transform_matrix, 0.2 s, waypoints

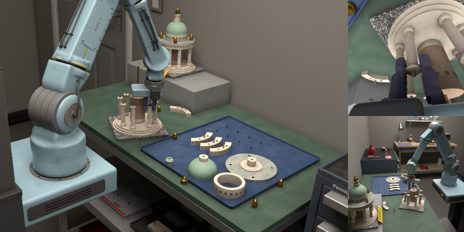R 476 104 108, 8 16 -98, -86 50 1, 18. Camera -429 -1001 729, 61 67 -42, 75 -66 5
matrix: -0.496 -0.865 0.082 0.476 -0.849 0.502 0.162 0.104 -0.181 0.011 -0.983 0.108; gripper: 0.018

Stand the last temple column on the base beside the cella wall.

matrix: -0.496 -0.865 0.081 0.476 -0.850 0.502 0.161 0.104 -0.180 0.011 -0.984 0.108; gripper: 0.033
